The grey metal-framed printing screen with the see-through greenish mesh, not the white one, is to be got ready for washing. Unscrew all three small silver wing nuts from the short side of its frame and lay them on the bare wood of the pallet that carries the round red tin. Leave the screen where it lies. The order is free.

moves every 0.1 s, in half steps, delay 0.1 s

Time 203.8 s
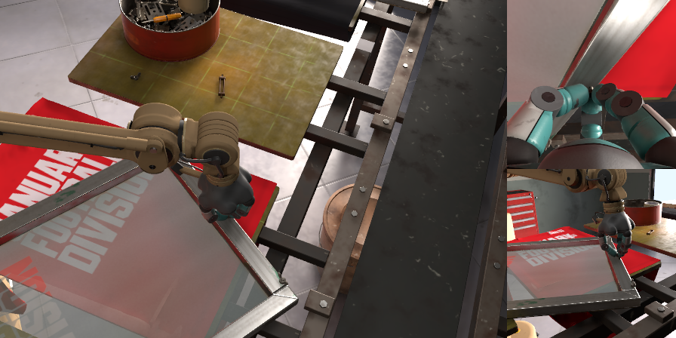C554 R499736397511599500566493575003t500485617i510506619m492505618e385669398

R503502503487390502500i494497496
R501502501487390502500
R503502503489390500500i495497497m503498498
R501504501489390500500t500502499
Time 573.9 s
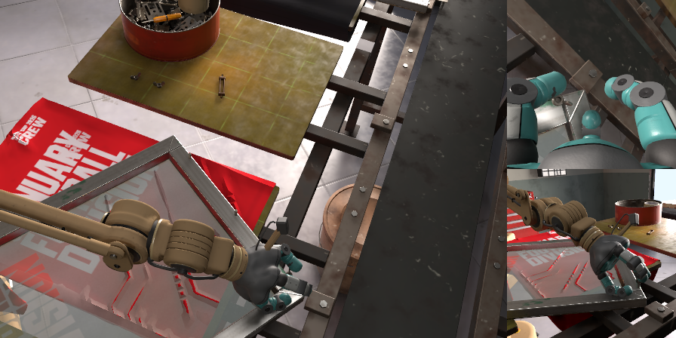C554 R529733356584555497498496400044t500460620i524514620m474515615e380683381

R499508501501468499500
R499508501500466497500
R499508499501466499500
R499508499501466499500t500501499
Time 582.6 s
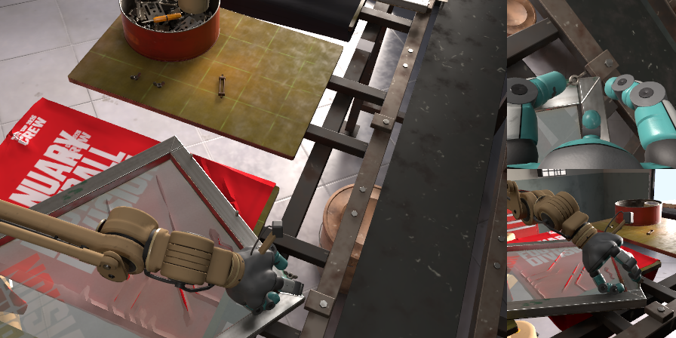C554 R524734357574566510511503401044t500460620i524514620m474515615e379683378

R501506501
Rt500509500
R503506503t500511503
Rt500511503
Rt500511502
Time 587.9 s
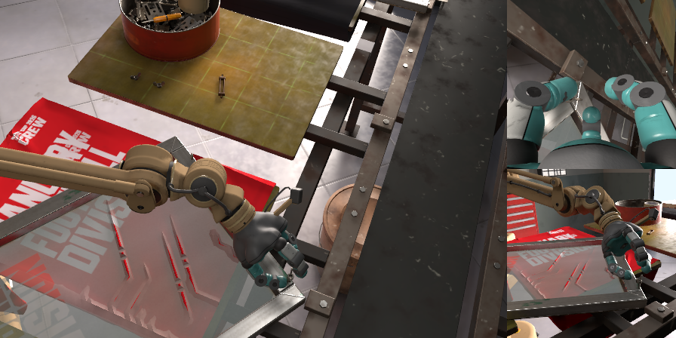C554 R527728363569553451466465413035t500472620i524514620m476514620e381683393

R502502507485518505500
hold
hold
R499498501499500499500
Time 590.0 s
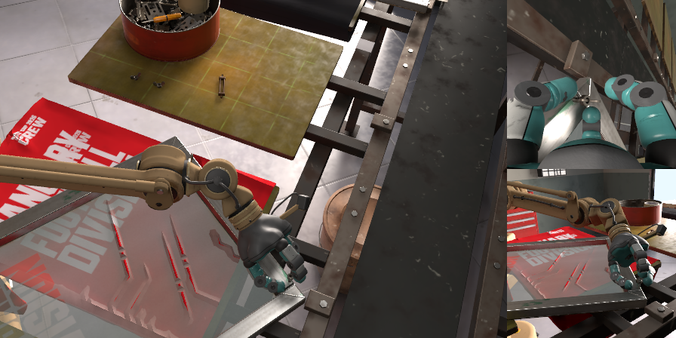C554 R528736363562550440458456420035t500472620i524514620m476514620e385697397

Rt500507500m506496500
Rt500510501
Rt500510501m506496500
Rt500510499m506496499
Rt500510498m506496499
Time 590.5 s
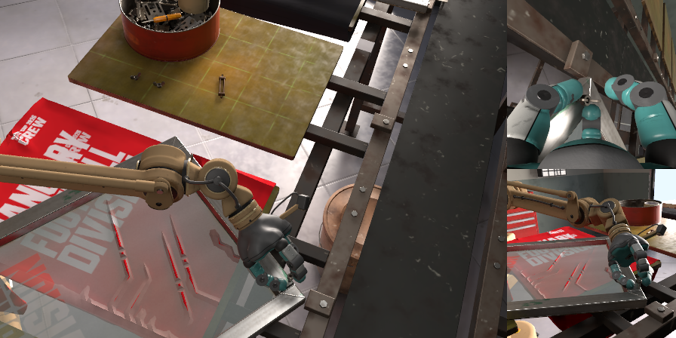C554 R528736363562550440458456420026t500480621i524514620m481511620e385697397

Rt500510498m506496499
Rt500510497m506496498
Rt500511495
R499498496t500516491m506496498
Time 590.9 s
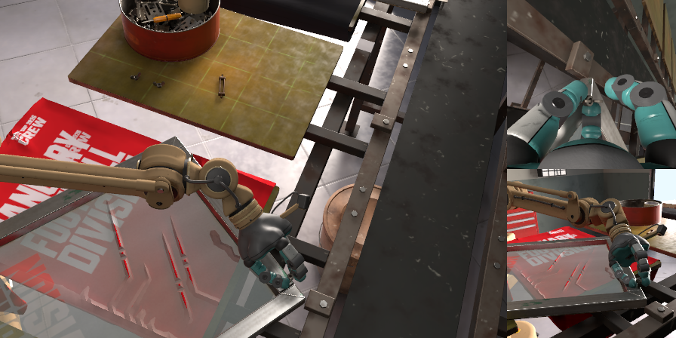C554 R528736364562550440458456420020t500484622i524514620m484509621e385698398

Rt500518489
Rt500518489m506496498
Rt500517488m506496498
Rt500509494m500500499
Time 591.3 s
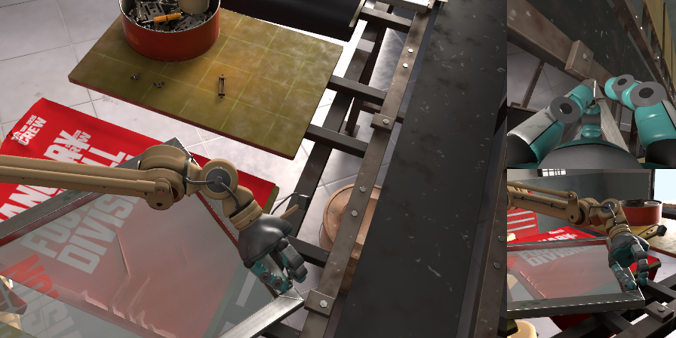C554 R528736363562550440458456421018t500492618i524514620m480511624e386698397

Rt500491504m494504501
Rt500491504
Rt500491504m494504501
Rt500490503m494504501
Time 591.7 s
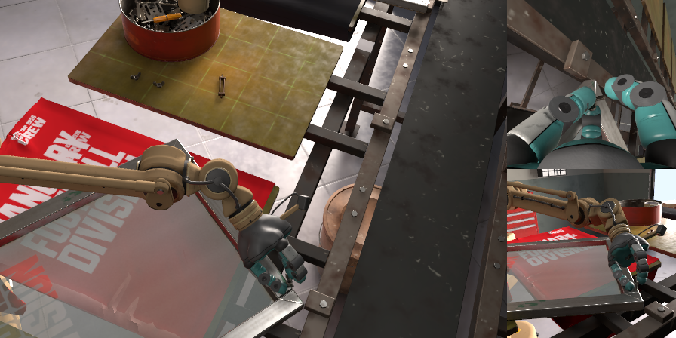C554 R528736363562550440458456421023t500490619i524514620m476514625e385698397

Rt500490502m494504500
Rt500490501m494504500
Rt500492500m494504500
Rt500497498m494504500
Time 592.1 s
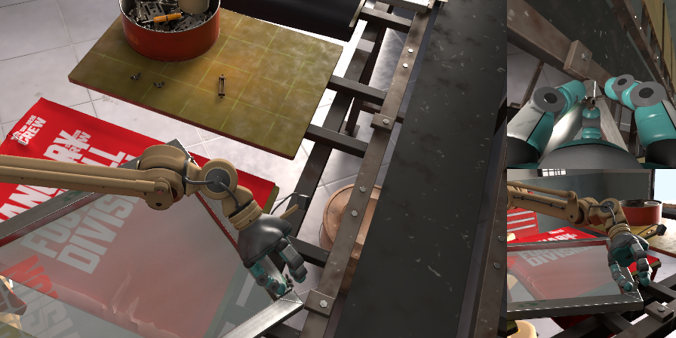C554 R528735363562550440458456421032t500479621i524514620m474515624e386698397

Rm494504500
Rm494504500
Rm494504499
Rm494504499
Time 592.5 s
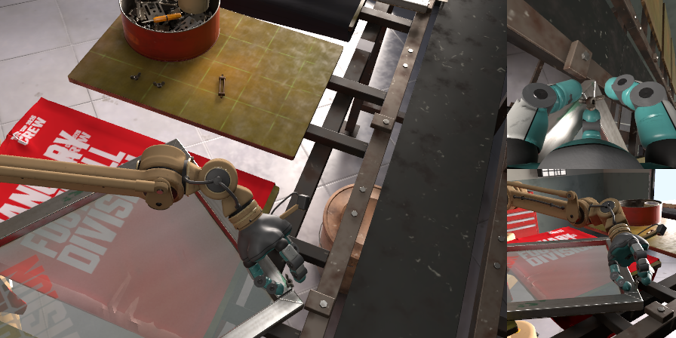C554 R528735363562550440458456421034t500477619i524514620m471517623e385698397

Rt500504501m494504499
Rt500505501m502499498
Rm506496496
Rm511494495
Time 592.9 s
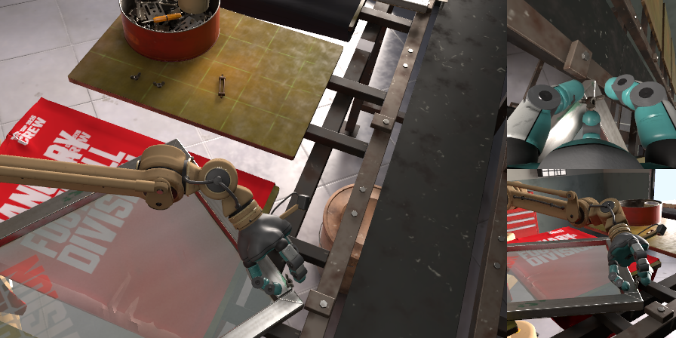C554 R528736363562550440458456421034t500481620i524514620m470517620e385698397

Rm511494495
Rm506496499
Rm499500502
Rm495503504
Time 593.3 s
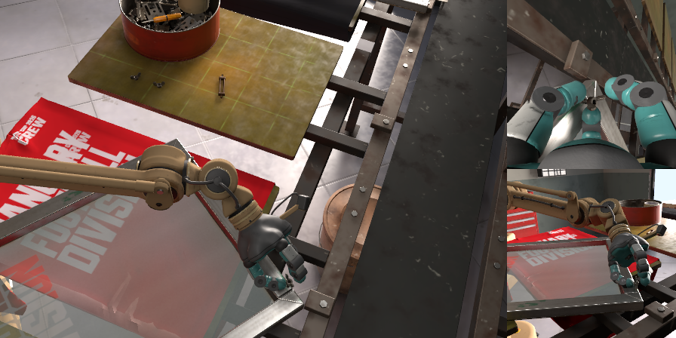C554 R528736363562550440458456420025t500482620i524514620m479512617e386698397

Rm491505505
Rm494504503
Rm498501501
Rm501499499
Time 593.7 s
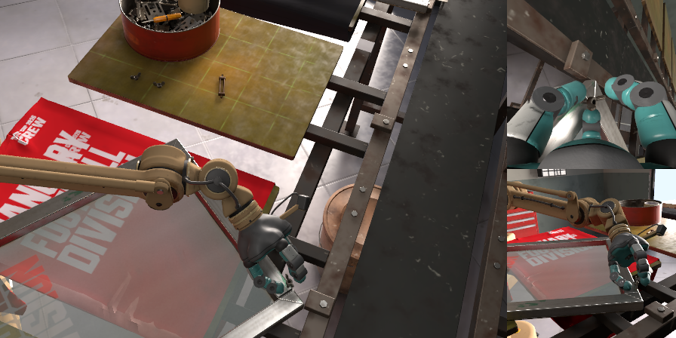C554 R528736363562550440458456420029t500482620i524514620m474515620e386698397

Rm502499497
Rm502499497
R497498497499498501500m501499499
R496498493496498504500
R496498490494496506500
R497498492496496504500m500500501
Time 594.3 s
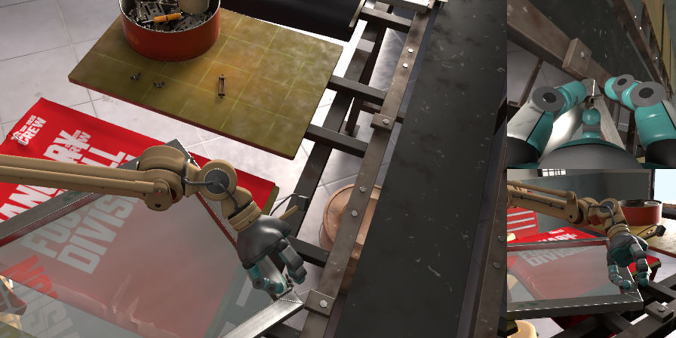C554 R527736362562550440460453421029t500482620i524514620m475515619e385696397

R497496494497498503500
hold
hold
hold
Rm506496500
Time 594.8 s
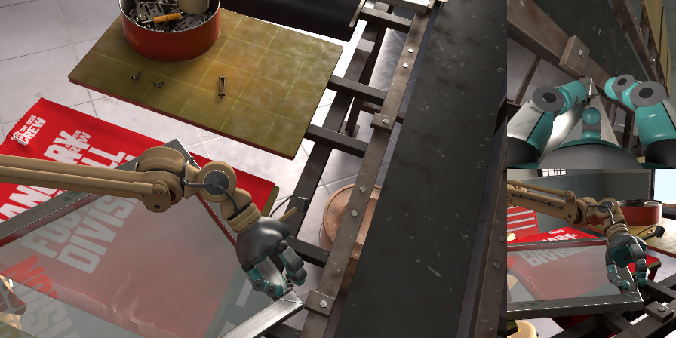C554 R527735361562550439462452421029t500482620i524514620m475515620e385696397

hold
Rm506496500
Rm506496500
Rm506496499
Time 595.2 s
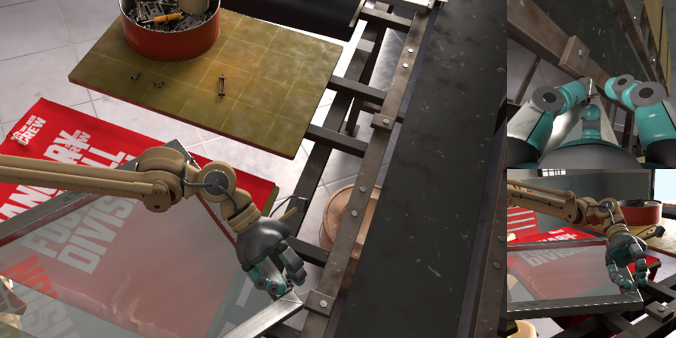C554 R527735361562550439462452421024t500482620i524514620m480511620e385696397

Rm506496499
Rm506496499
Rm506496498
Rm506496498
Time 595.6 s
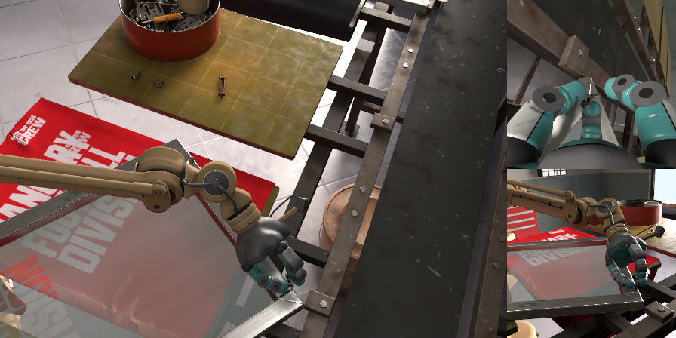C554 R527735361562550439462452421021t500482620i524514620m485509621e385696397

R500500500
Rt500501499m506496498
hold
R501500501500496500500t500502498
R501500501500482500500m506497497
